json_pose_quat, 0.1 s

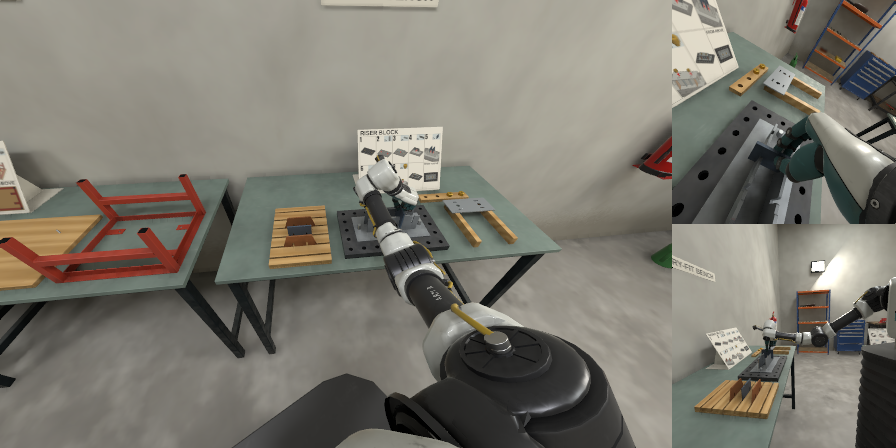R 503 -612 101, 17 -12 -98, -42 -91 4, 0, tips 15 39 124, 24 53 125, 5 54 125, -9 40 59, -21 40 54. Base. Head -32 42. Camera 74 -50 636, 61 -39 -68, -53 -85 1
{"arm": {"position": [0.503, -0.612, 0.101], "rotation": [0.043, 0.971, -0.213, 0.096], "gripper": 0.000, "thumb": [0.015, 0.039, 0.124], "index": [0.024, 0.053, 0.125], "middle": [0.005, 0.054, 0.125], "ring": [-0.009, 0.040, 0.059], "little": [-0.021, 0.040, 0.054]}, "base": [0.000, 0.000, 0.000], "head": [-0.558, 0.732]}

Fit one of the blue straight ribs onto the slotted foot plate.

{"arm": {"position": [0.503, -0.612, 0.096], "thumb": [0.018, 0.057, 0.117], "index": [0.022, 0.043, 0.121], "middle": [0.005, 0.045, 0.120], "ring": [-0.010, 0.040, 0.059]}}
